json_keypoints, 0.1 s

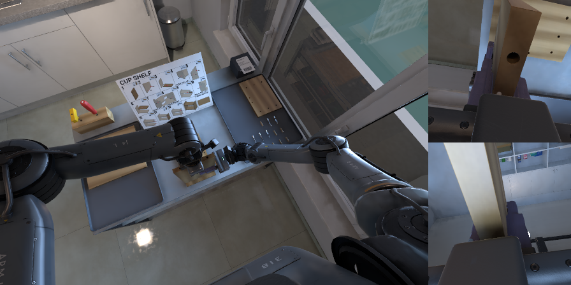R 375 -30 158, 1 100 0, -100 1 0, 20. L 375 -14 262, 0 0 -100, 100 -1 0, 20. Base. Camera 209 -22 964, 30 -13 -94, -40 -92 0
{"right": {"points": [373.6, -149.7, 158.6, 395.2, -30.0, 158.1, 355.0, -29.5, 157.9]}, "left": {"points": [374.9, -14.4, 381.9, 395.3, -14.3, 262.0, 355.1, -13.8, 261.9]}, "base": [0.0, 0.0, 0.000]}

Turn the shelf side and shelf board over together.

{"right": {"points": [371.8, -148.9, 154.7, 383.2, -29.0, 155.0, 363.2, -28.8, 154.9]}, "left": {"points": [369.2, -10.6, 374.9, 379.3, -10.5, 254.9, 359.1, -10.2, 255.0]}, "base": [0.0, 0.1, 0.000]}
